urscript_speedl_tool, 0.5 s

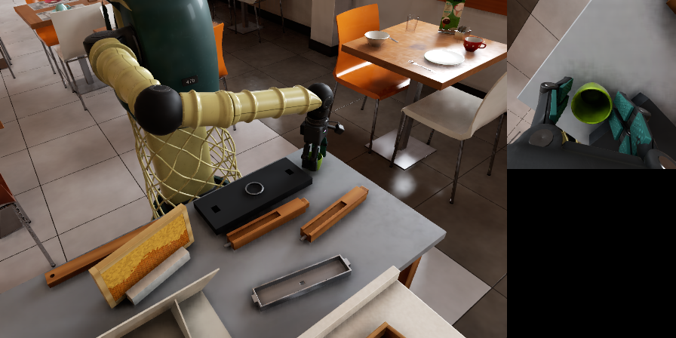R 166 772 978, 0 100 0, -48 0 -88, 72. Base. Camera 810, -3 64 77, 100 5 0

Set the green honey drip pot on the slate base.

speedl(in_tool([0.000, 0.001, 0.016, 0.00, 0.00, 0.00]), a=5)
rq_move(176)
set_base([0.000, 0.000, 0.000])
